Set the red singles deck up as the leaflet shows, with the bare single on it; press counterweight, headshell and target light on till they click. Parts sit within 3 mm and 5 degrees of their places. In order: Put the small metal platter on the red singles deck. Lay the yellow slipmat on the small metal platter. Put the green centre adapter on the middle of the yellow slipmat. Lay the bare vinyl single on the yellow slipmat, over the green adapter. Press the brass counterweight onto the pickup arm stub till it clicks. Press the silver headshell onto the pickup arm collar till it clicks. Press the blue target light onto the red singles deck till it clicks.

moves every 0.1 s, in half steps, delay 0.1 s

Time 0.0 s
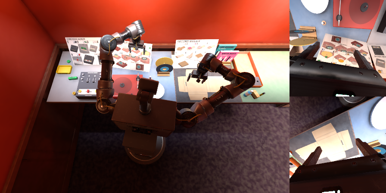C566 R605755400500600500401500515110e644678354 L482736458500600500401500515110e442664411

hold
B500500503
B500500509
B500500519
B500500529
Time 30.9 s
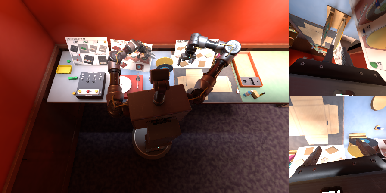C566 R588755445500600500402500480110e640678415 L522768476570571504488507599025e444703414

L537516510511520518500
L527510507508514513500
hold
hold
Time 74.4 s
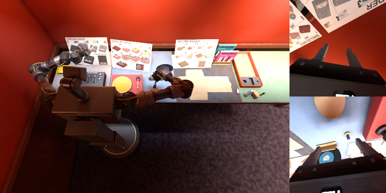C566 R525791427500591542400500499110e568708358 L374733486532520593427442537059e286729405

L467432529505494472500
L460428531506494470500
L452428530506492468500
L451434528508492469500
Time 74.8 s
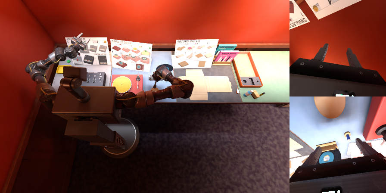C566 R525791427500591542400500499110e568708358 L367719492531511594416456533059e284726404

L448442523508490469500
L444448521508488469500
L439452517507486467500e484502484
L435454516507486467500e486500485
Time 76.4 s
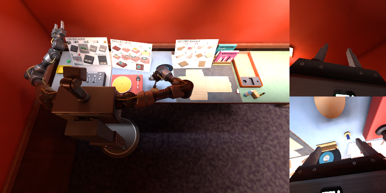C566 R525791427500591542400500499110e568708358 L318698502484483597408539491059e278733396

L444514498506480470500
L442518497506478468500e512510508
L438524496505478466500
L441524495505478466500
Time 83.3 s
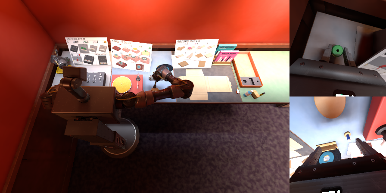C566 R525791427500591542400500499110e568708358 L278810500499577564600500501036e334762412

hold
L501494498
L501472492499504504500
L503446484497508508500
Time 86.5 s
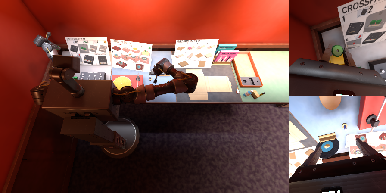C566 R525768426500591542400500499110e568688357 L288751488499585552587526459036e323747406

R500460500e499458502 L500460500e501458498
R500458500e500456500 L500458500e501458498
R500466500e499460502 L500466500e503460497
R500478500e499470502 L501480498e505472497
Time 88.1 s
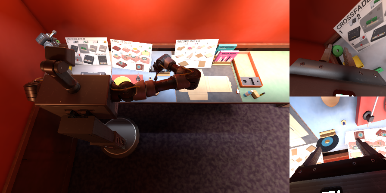C566 R525758427500591542400500499110e568676358 L295739493491575566558558443036e333741403

L556484523516550577500
L558484522512546576500
L563486521510544577500
L566488522507542578500e419516458
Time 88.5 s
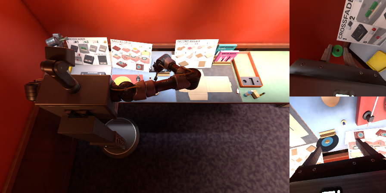C566 R525758427500591542400500499110e568676358 L308735498479557580493580441036e335749395

R498500499 L568490519507540580500e403498467
L571492515503538579500e400476485
L575496515503536579500
L578500512501534578500
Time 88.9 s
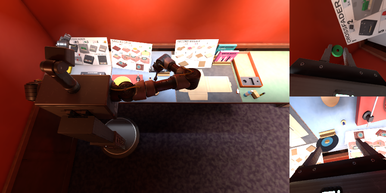C566 R525758427500591542400500499110e568676358 L322733501475540588437562454036e317749389

L580504508499532578500
L583504503497530577500
L586504502497528577500
L590506497497528577500
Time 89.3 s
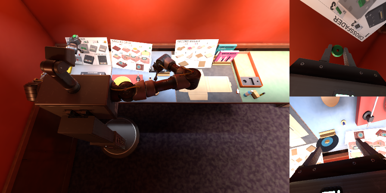C566 R525758427500591542400500499110e568676358 L339734503477527594406519472036e306739394

L591508493498528575500
L592512489498526575500
L590516488497524573500e533476539
L592518485497524573500
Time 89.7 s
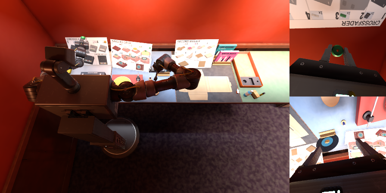C566 R525758427500591542400500499110e568676358 L357736501483517597406468489036e310733402

L594520479497526573500
L594522473495526572500
L595522469495526570500e542486525
L594526464495526570500e543486523
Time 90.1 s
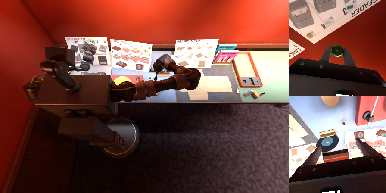C566 R525758427500591542400500499110e568676358 L375740496493513599433426505036e317730408

L593530462496528568500e542488520
L593534455496528568500e540492518
L590532452496530568500e538488519
L586534445496532568500e535488516
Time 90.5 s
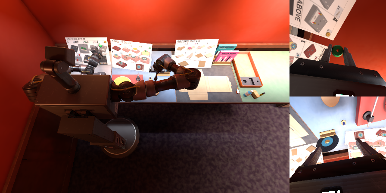C566 R525758427500591542400500499110e568676358 L394747488506515599476404515036e326727412

L582536439497532566500e533488515
L576540437496532562500e533488513
L570536441499530554500
L556528453497526546500
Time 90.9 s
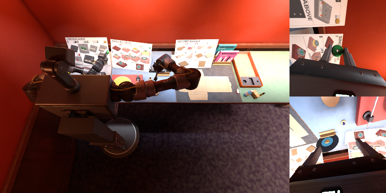C566 R525758427500591542400500499110e568676358 L409754476519522596524404517036e333725415

L539522465497520533500
L519512481498512518500
L507504492
hold
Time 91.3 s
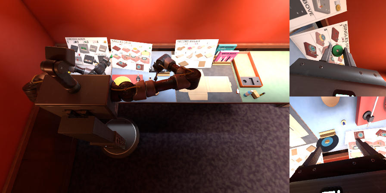C566 R525758427500591542400500499110e568676358 L416758470525527593544411514036e337723416

L500498500500500500500
L500500500
L507504492500504506500
L517512480501512517500
L527518469500518525500
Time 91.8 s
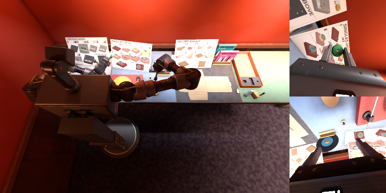C566 R525758427500591542400500499110e568676358 L417758469526527593546412513036e337723416

L532522460499522529500
L532526456500522532500
L531528458499524534500
L529526457500524532500
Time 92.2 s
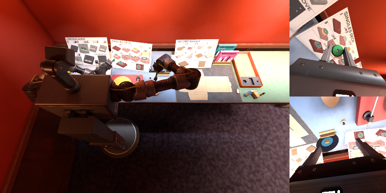C566 R525758427500591542400500499110e568676358 L423762462533533589563422505036e338722417

L530522455498524531500e504488508
L529522453498524531500e503490505
L528522455498524531500
L525522456499524529500
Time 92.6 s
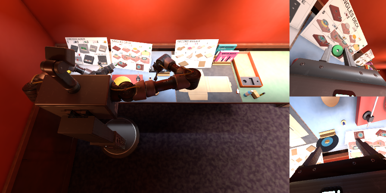C566 R525758427500591542400500499110e568676358 L428767453538541583578438494036e340720419

L522520459499524527500
L521520456500526525500
L522522453499526527500
L522524453499526527500
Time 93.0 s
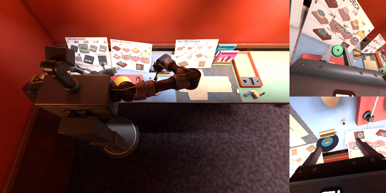C566 R525758427500591542400500499110e568676358 L433772445543548576587455480036e339721418

L522524453499526529500
L519522456497526527500
L516520459499526523500
L512520460499526523500
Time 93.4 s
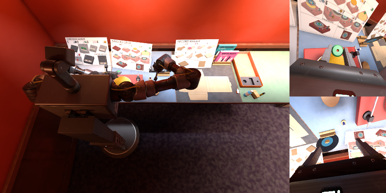C566 R525758427500591542400500499110e568676358 L437776437545556569589470466036e339727414

L513522456498526525500
L514524452497528527500
L517524451497530527500
L514524452495530526500
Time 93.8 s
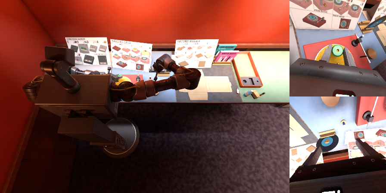C566 R525758427500591542400500499110e568676358 L440781427547566559584486448036e339735409

L510528451495530526500
L505536460497524522500
L503546473497516514500
L502544488497508508500
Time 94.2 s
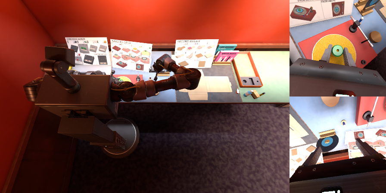C566 R525758427500591542400500499110e568676358 L442785418546574549575497434036e343744401

hold
L500506500
hold
hold
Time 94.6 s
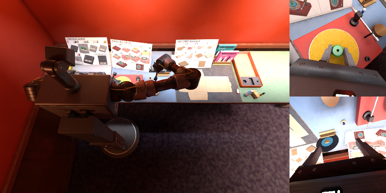C566 R525758427500591542400500499110e568676358 L443792416545577546572500430036e344744402

L497506501
L499512504
L499516502
L498516499
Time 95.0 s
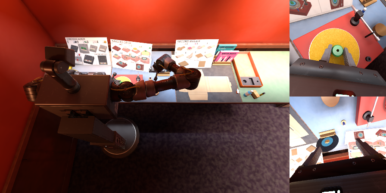C566 R525758426500591542400500499110e568676358 L442793417545577546572500430036e343743402

L498518499502500501500
L496518501
L496512499
L496506499
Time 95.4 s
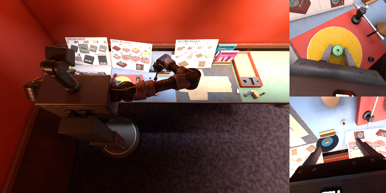C566 R525758427500591542400500499110e568676358 L442796417545576547572501430036e343741404

hold
hold
hold
R503496503497488495500 L496500499500500500516
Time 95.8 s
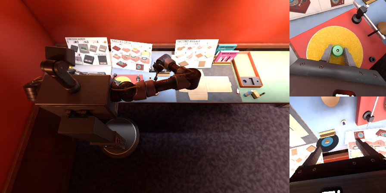C566 R525758427500591542400500499110e568676358 L442797417545576547572501430036e343741404

R506494506496474492500 L496496499
R508494509495466490500 L494478494
R510494508495466490500 L489460488
R510494508495468490500 L485452482e490532467
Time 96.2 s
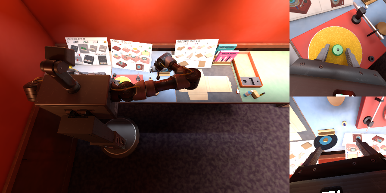C566 R526758428498592539402505482110e568675357 L442794416545576547571500430052e343742403

R509494510495470490500 L484458480e494540460
R509494511495470490500 L481472475e495534465
R511492512495472490482 L482486471e491520476
R511494510495472490500 L482496466e486510485
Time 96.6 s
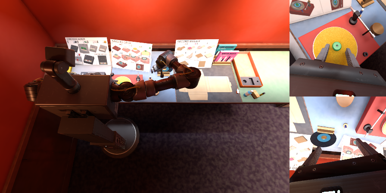C566 R529756430496593535408511461110e568675359 L438787412545576547571501430052e341748397

R509496510494474492460 L482500466e486506491
R510498508494478492469 L481506464e482500498
R508496507496482494460 L482508465e483494507
R506496508497484495472 L482508465e485488514
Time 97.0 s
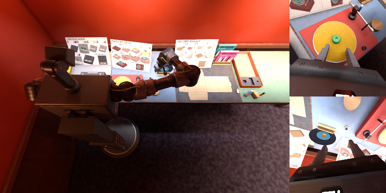C566 R530756431495595531416513447069e567673361 L435787406545576547572501430052e338749395

R506496508497484495471 L482506466e490488516
R507498511496480494500 L484506467e491488514
R511498512494478492500 L484504465e494492513
R510498514494474492500 L484502465e497494508
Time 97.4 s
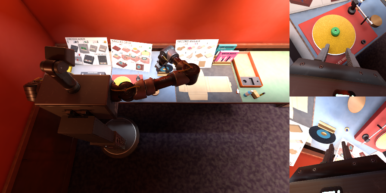C566 R532755433495596528425515435026e566672364 L431789398545576547572501430052e336746398

R512496515492472491500 L484500465e499500502
R511496516492472491500 L487500464e501504496
R513498517494472492500 L484498459
R513500517494474492500 L483494456
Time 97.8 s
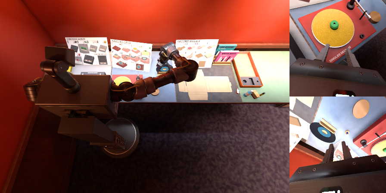C566 R535755436496597522440516422026e565671369 L428788391545576547572501430052e336746399

R513502517494476494500 L481492456
R514502520494476494500 L487494470
R516502522494474494500
R516504527492472493500
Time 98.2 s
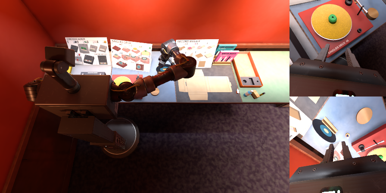C566 R538755440497598518455514412026e563670374 L425787384545576547572501430052e335747397

R516508529492472493500
R515512530494474494500e475490542
R517514531494474494500
R516514533494476494500
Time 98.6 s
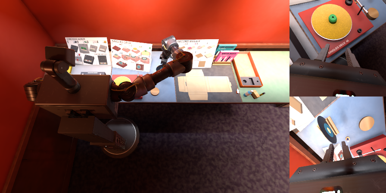C566 R541757446498599512473511404026e559668381 L425787384545576547572501430052e335748396

R518518534493476496500
R518522535493476496500
R519526538493478496500
R519530542494478498500
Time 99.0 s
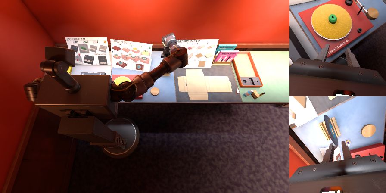C566 R545761453499600507490506401026e553668391 L425787384545576547572501430052e335748396

R518532540494480498500e457530551
R512522527496486499500 Le496504492
R505510510
hold
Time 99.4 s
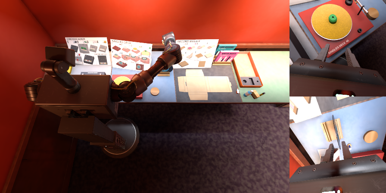C566 R548766459499600503501503400026e545673400 L425787384545576547572501430052e335749396

hold
hold
hold
hold
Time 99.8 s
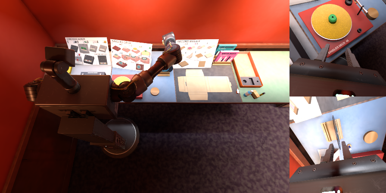C566 R548766459500600503502503400026e545673401 L425787384545576547572501430052e335748396

R497500501 L499502502
Le498500499
R500500500 Le499500497
R500500500 Le497502497
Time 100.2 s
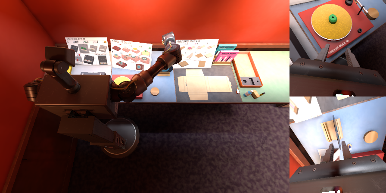C566 R548766459500600503502503400026e545673401 L425787384545576547572501430052e335748396

Le499500497
Le498500499
Le498498499
Le499498502
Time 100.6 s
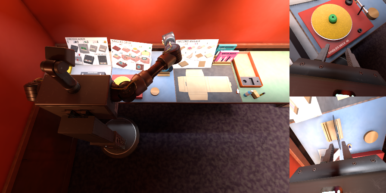C566 R548766459500600503502503400026e545673401 L425787384545576547572501430052e335749395

R500510500
R503528499
R503544499
R501550503
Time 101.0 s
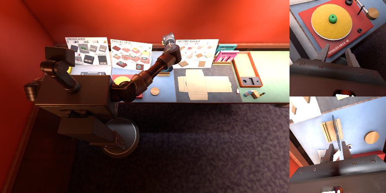C566 R548769459500600503501503400026e544674401 L425787384545576547572501430052e335748396

R501548504
R499540502
R500528500
hold
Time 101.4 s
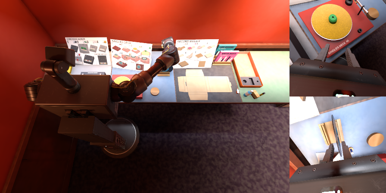C566 R548778460500600503501503400026e542680403 L425787384545576547572501430052e335748396

hold
hold
R499500502500500500475
hold
R498500499
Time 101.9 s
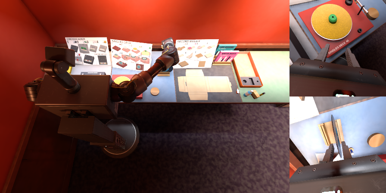C566 R548779460500600503501503400026e542681403 L425787384545576547572501430052e335748396

hold
hold
hold
R500490500
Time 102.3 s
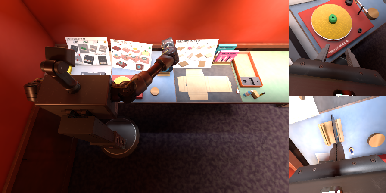C566 R548779460500600503502503400002e542681403 L425787384545576547572501430052e335748396

R501474498
R501458498
R501452498
R501452498
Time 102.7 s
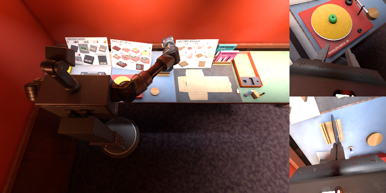C566 R548774460500600503501503400001e543679402 L425787384545576547572501430052e335748396

R500456500
R500466500
R499482502
hold
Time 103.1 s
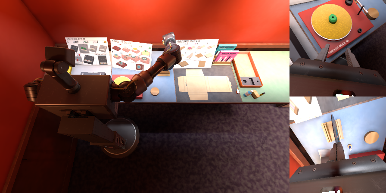C566 R548766460500600503502503400001e545674401 L425787384545576547572501430052e335748396

hold
hold
R482490498496508511500 L486494504498496499500
R465484497492518523500 L474490508496492499500
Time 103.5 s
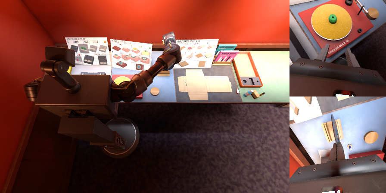C566 R548766460499600503501503400001e544674401 L425787384545576547572501430052e335748396

R453480497490524528500 L466486507496488501500
R449480493490524530500 L466484506497486501500
R452480492492524531500 L468480500499488502500
R456482493492524531500 L471474499499490502500
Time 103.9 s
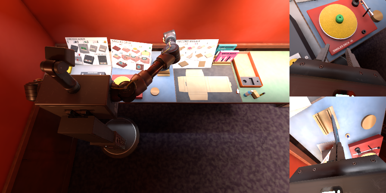C566 R539762459480598498486495401001e543674402 L418785386541578548577499436052e327753388

R458484492490522528500 L473470497499490502500
R458484494490522528500 L472470497499490502500
R455484491490522528500 L470468496500492500500
R451486488488524528500e514508484 L468468495500492500500
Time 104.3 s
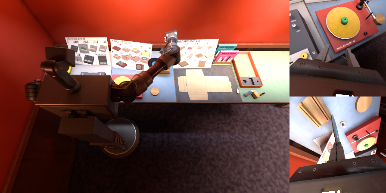C566 R532759458463593498474487404001e544676402 L414780385537579550581500441052e323756382

R454486487488524528500 L478478497
R456486485488522528500
R459488484489522526500
R459488484489522526500
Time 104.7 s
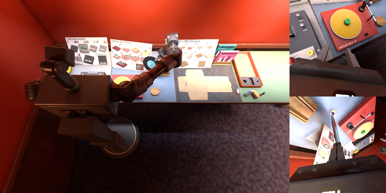C566 R521756455444583499462472412001e547678398 L409775385535579551583500444052e321756381

R457488483488524528500 L500500500
R455488483488524528500
R456490481489524526500
R458492480490522524500
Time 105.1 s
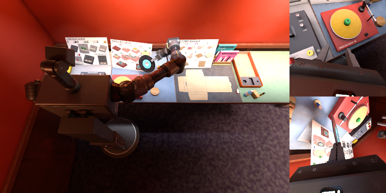C566 R513754452430571503454458422001e553684391 L409775385535579551583500444052e321756381

R456494479489524526500
R455496476487526525500
R457498477487524525500
R459498478490522524500
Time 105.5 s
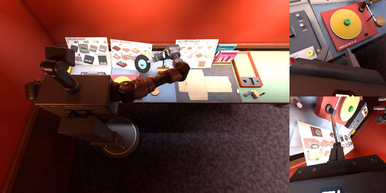C566 R504753448420559510450444434001e559691380 L409775385535579551583500444052e321756381

R456500475490524524500
R453502471488526523500
R457504471488524523500
R461504472489524521500
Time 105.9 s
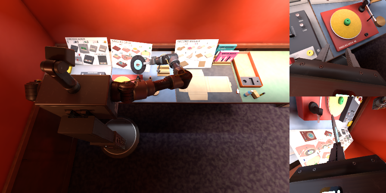C566 R495754443414547520450432447001e563696369 L409775385535579551583500444052e321756381

R459508471489526521500
R453510469488528523500
R454510468488526523500
R458508467490524522500
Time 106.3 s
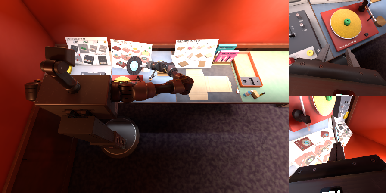C566 R488755439413538530452422460001e565699360 L409775385535579551583500444052e321756381

R459512465489524520500
R456518462489526521500e501516477
R456520462489526521500
R460520463489526520500
